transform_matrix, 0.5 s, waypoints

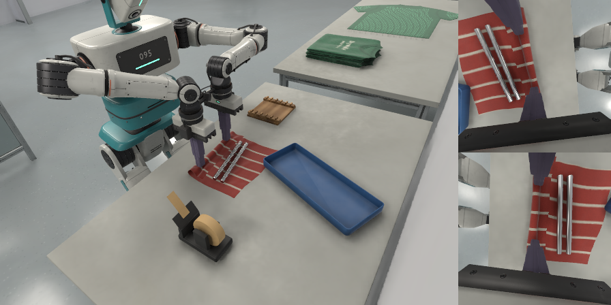R 458 -80 27, 0 0 -100, 99 11 0, 0. L 429 73 28, 0 0 -100, -100 -10 0, 0. Base. Camera 1065 -519 659, -57 53 -63, 73 68 -8
right matrix: -0.106 0.994 -0.005 0.458 0.994 0.106 0.003 -0.080 0.004 -0.004 -1.000 0.027; gripper: 0.000
left matrix: 0.100 -0.995 -0.002 0.429 -0.995 -0.100 -0.002 0.073 0.002 0.002 -1.000 0.028; gripper: 0.000
base: 0.000 0.000 0.000

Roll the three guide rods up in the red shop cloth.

right matrix: -0.102 0.995 -0.001 0.453 0.995 0.102 -0.001 -0.080 -0.001 -0.001 -1.000 0.026
left matrix: 0.106 -0.994 -0.004 0.425 -0.994 -0.106 -0.006 0.073 0.006 0.004 -1.000 0.025
base: 0.000 0.000 0.001
